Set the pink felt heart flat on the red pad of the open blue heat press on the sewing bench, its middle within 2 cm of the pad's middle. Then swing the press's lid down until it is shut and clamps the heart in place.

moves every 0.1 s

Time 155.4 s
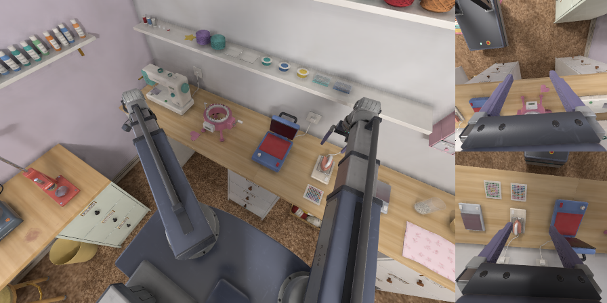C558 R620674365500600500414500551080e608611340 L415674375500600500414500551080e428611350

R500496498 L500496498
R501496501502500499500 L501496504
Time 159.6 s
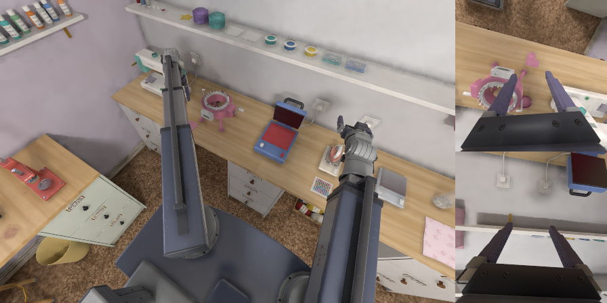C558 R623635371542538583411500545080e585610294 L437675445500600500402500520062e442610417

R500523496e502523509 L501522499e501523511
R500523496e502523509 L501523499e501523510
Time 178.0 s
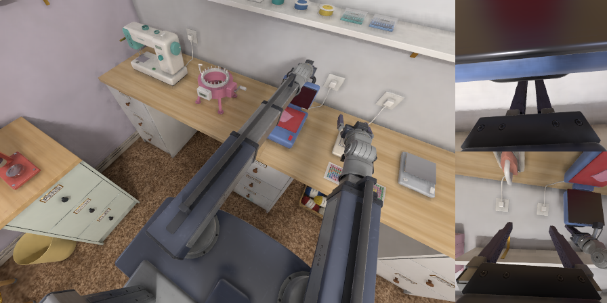C558 R623634371542536583411500545080e585611294 L603636463548538580414500551014e559611390

L496500490497500502500
L490499481
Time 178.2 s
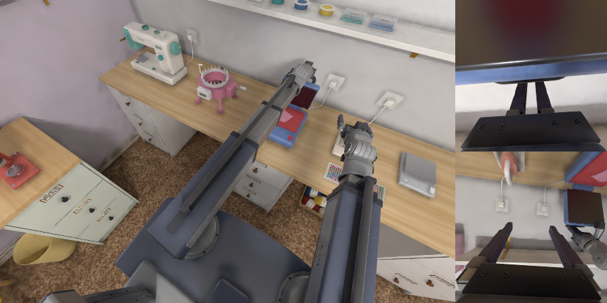C558 R623634371542536583411500545080e585611294 L602637460547540579414500551014e558611388

L485495474
L481492466501500499500
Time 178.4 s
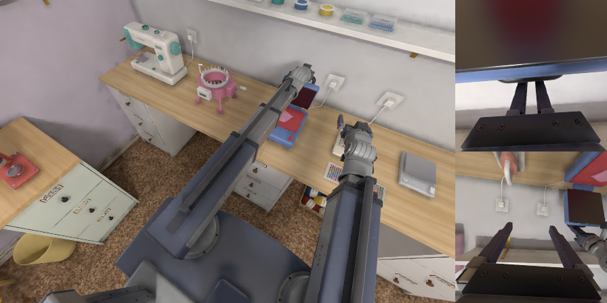C558 R623634371542536583411500545080e585611294 L598637455547540579414500551014e555611384

L479491462
L477493459
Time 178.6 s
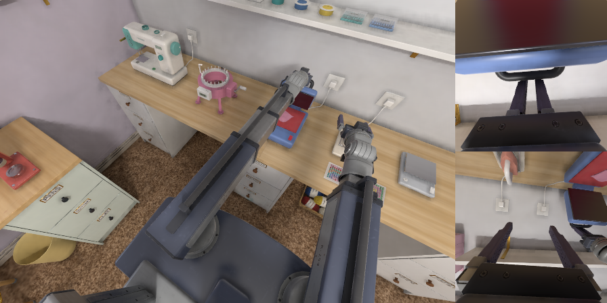C558 R623634371542536583411500545080e585611294 L594636447548539579414501551014e551611376

L476498459499500501500
L477505461496500503500
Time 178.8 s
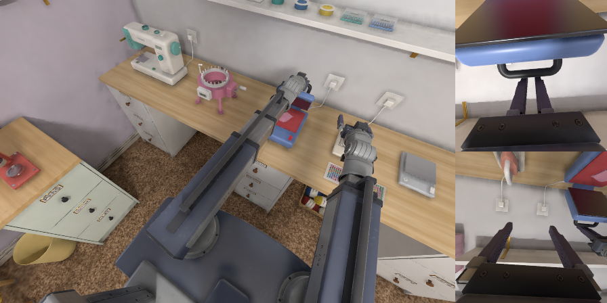C558 R623634371542536583411500545080e585611294 L589637438547540578414500551014e546611368

L479513463492500505500
L481521465488500507500
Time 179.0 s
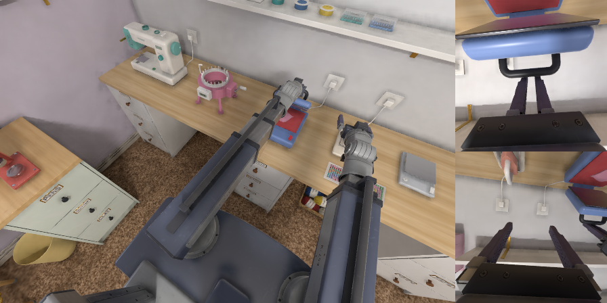C558 R623634371542536583411500545080e585611295 L584641431546547576414500551014e542611362

L483528468485500509500
L486533473483500511500
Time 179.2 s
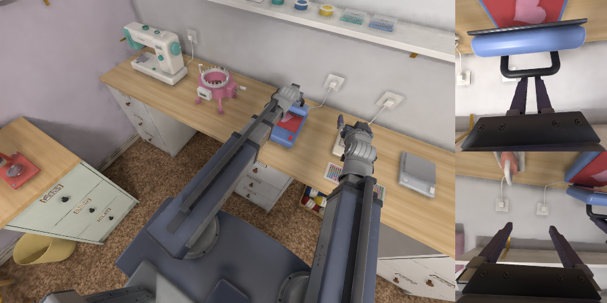C558 R623634371542536583411500545080e585611295 L581648424542558570414500551014e540611358

L489534478481500512500
L491533482480500512500
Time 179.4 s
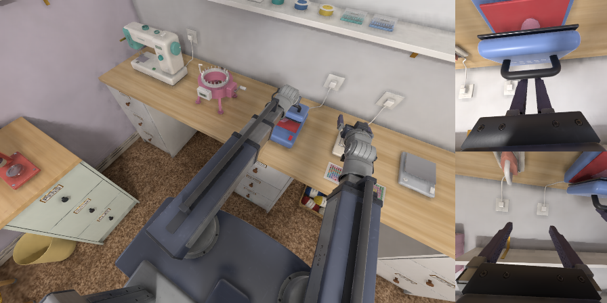C558 R623634371542536583411500545080e585611294 L578656420536571561414500551014e540611359

L492530486479500512500
L494526489480500513500
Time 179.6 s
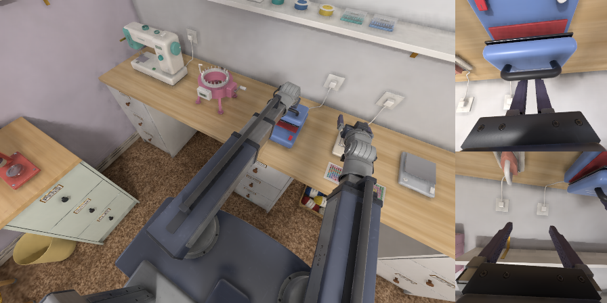C558 R623634371542536583411500545080e585611294 L577663418530582549414501551014e543611363

L495521491481500512500
L497516493483500511500
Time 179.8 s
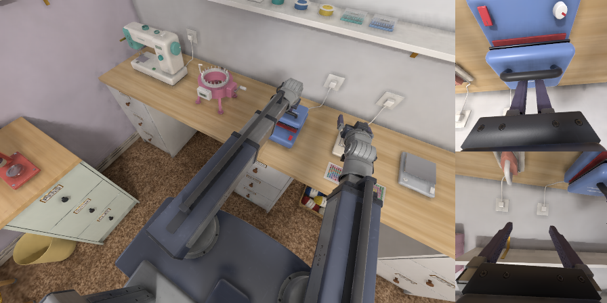C558 R623634371542536583411500545080e585611294 L576668416523590538414500551014e546611368

L498511496485500510500
L499506497487500508500
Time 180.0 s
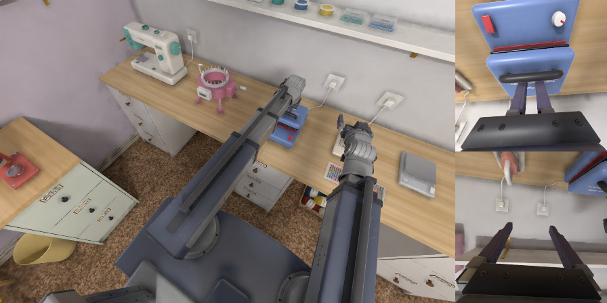C558 R623634371542536583411500545080e585611294 L575671416516595528414500551014e550611374

L499503497489500506500
L499500497491500505500
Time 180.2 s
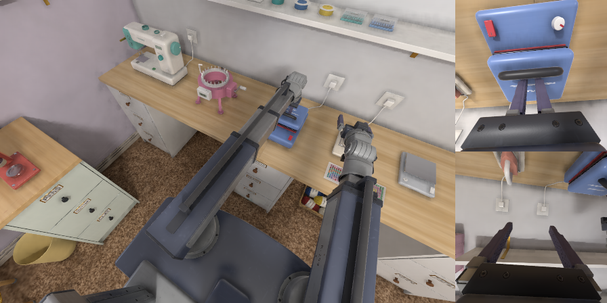C558 R623634371542536583411500545080e585611294 L575673415513597520414501551014e552611378

L500498498493500504500
L500497498496500503500
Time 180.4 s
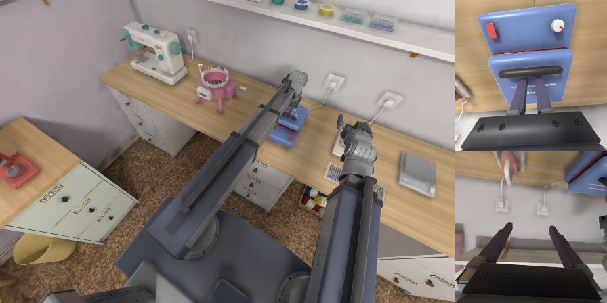C558 R623634371542536583411500545080e585611295 L575673415510598516414501551014e554611381

L500496499498500502500
hold
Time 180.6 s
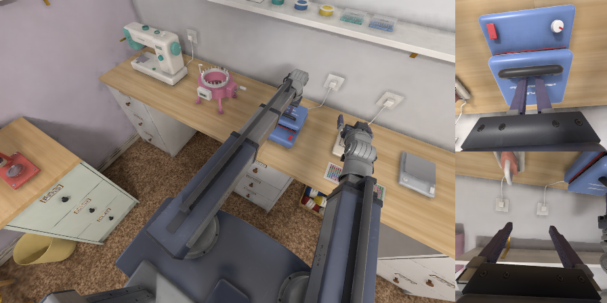C558 R623634371542536583411500545080e585611295 L575674415509599515414500551014e555611383

hold
L500494500502500499500
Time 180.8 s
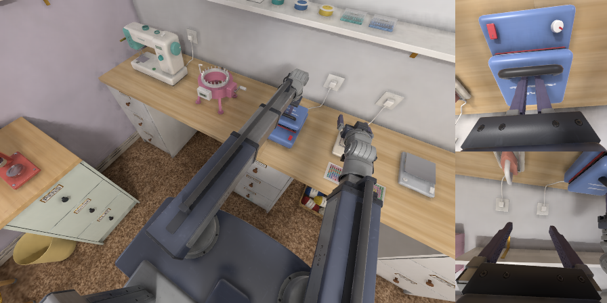C558 R623634371542536583411500545080e585611295 L575674415509598515414500551014e555611383

L501492502506500496500
L503488505512499493500
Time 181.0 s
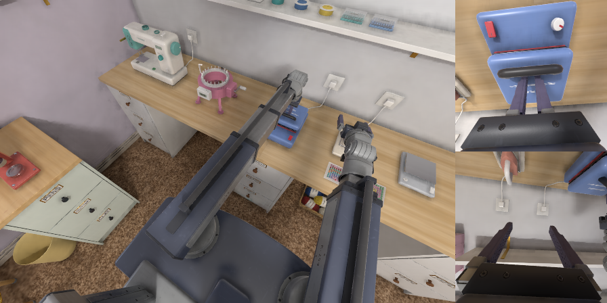C558 R623634371542536583411500545080e585611294 L575673416512597520414501551014e554611381

L504482506517499490500
L504475505521500488500
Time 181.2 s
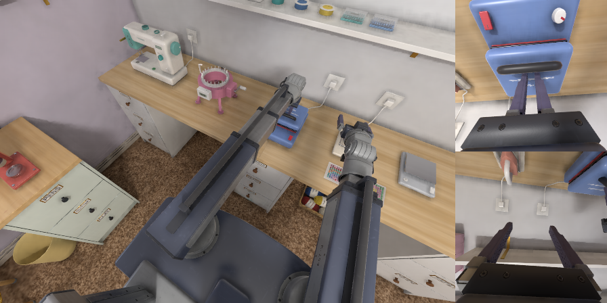C558 R623634371542536583411500545080e585611294 L576670417519593533414500551014e551611375

L504469505522500486505
L504464504523500486500
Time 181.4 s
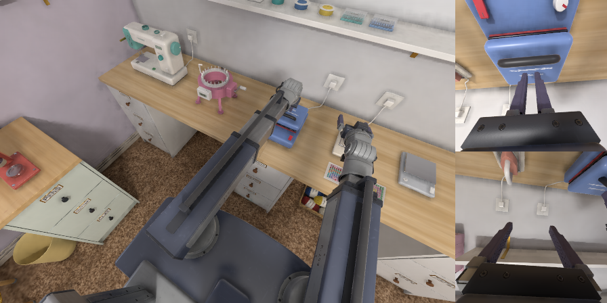C558 R623634371542536583411500545080e585611294 L577664419528584547414501551014e546611368

L503460501523500486528
L500456496523500486500
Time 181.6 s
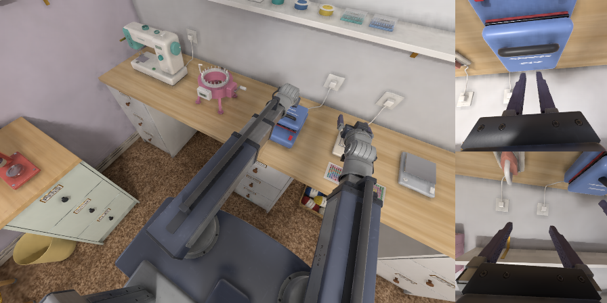C558 R623634371542536583411500545080e585611294 L577657419536572560414501551026e541611360

L497454493522500487540
L495458489519500489540
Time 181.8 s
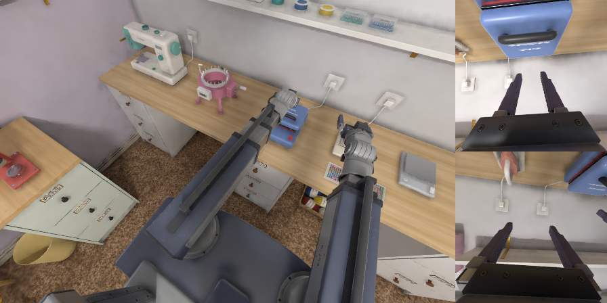C558 R623634371542536583411500545080e585611294 L576648418542558570414501551044e536611353

L494463488515500491540
L495473490511500494500
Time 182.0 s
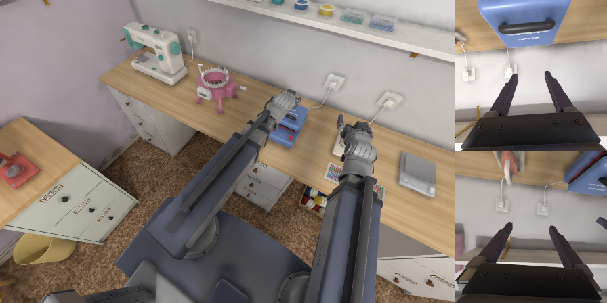C558 R623634371542536583411500545080e585611294 L575642415545549575414501551062e533611346

L497481493506500496500
L500489496503500498500
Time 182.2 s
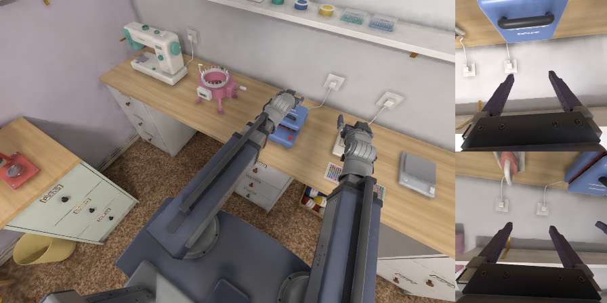C558 R623634371542536583411500545080e585611294 L574640414546545577414501551079e531611344

hold
hold
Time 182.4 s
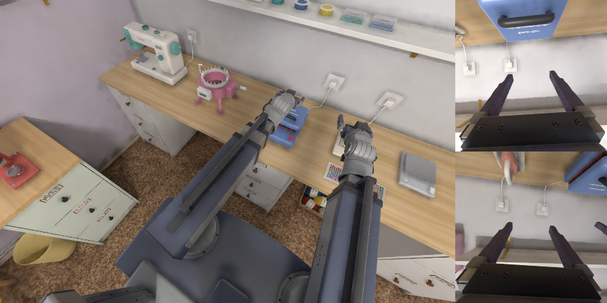C558 R623634371542536583411500545080e585611294 L574640414546545577414501551079e531611343

hold
hold
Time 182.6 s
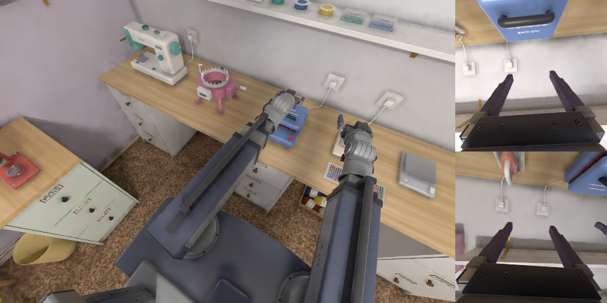C558 R623634371542536583411500545080e585611294 L574640414546545577414501551079e531611343

L500496499
hold
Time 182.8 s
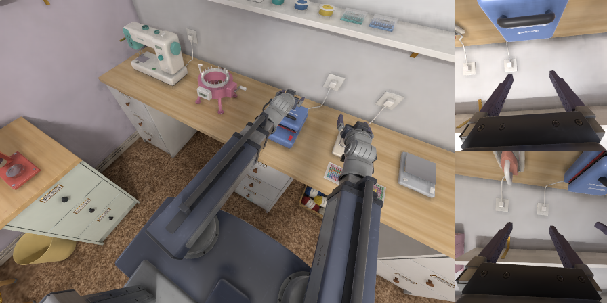C558 R623634371542536583411500545080e585611294 L574640414546545577414501551079e531611343

hold
hold
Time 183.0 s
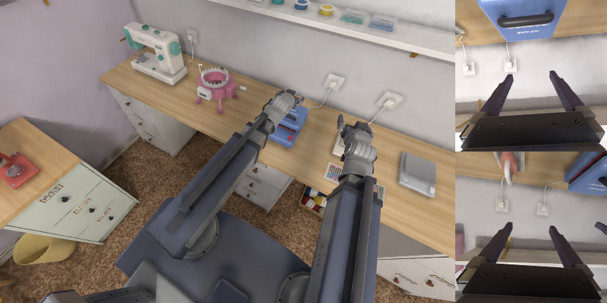C558 R623634371542536583411500545080e585611294 L574640414546545577414501551079e531611343

hold
hold
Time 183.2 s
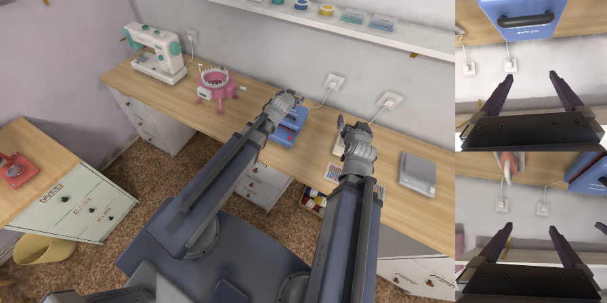C558 R623634371542536583411500545080e585611294 L574640414546545577414501551079e531611343

hold
hold
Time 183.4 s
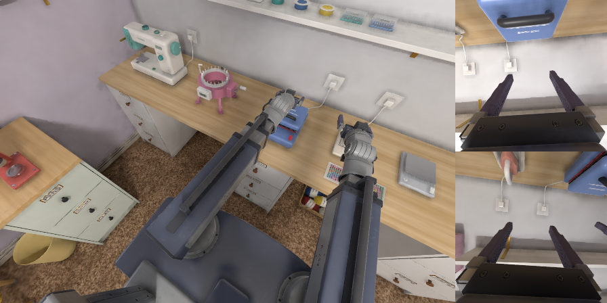C558 R623634371542536583411500545080e585611294 L574640414546545577414501551079e531611343

hold
hold
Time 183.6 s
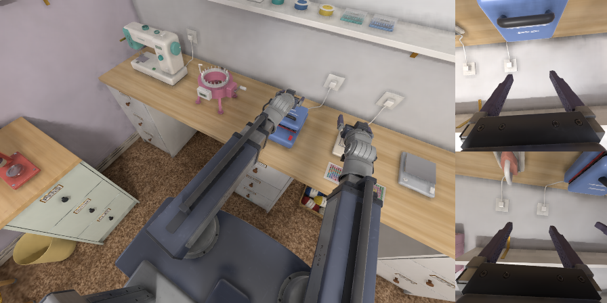C558 R623634371542536583411500545080e585611294 L574640414546545577414501551079e531611343

hold
hold
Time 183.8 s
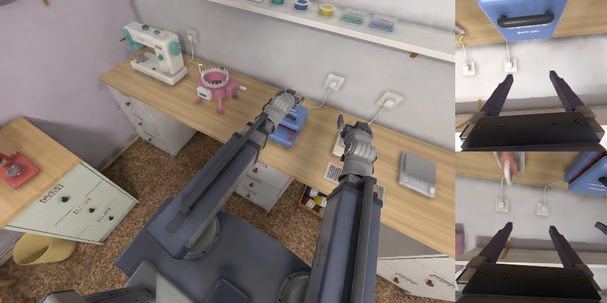C558 R623634371542536583411500545080e585611294 L574640414546545577414501551079e531611343

done
